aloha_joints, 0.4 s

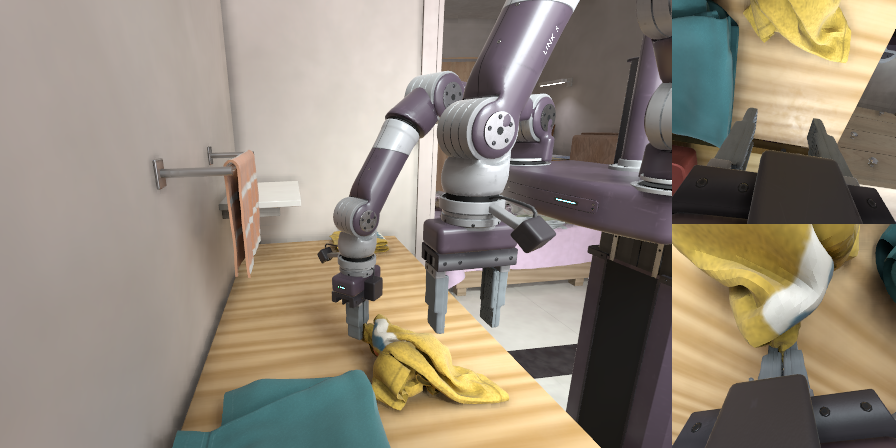R joints -25 80 -7 71 0 36 -110, 519 24 833, 0 0 -100, 71 70 0, 6. L joints 10 26 28 97 0 29 -100, 433 253 980, -1 0 -100, -100 0 1, 60. Torso joints 793. Base. Camera 643 624 1212, -14 -95 -26, -99 15 -3
[0.171, 0.451, 0.497, 1.695, 0.006, 0.505, -1.750, 0.64, -0.434, 1.404, -0.127, 1.243, 0.001, 0.622, -1.918, 0.07, 0.793, 0.000, 0.000, 0.000]

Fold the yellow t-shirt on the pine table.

[0.171, 0.451, 0.497, 1.695, 0.006, 0.504, -1.750, 0.64, -0.399, 1.260, -0.096, 1.410, 0.005, 0.574, -1.852, 0.05, 0.793, 0.000, 0.000, 0.000]
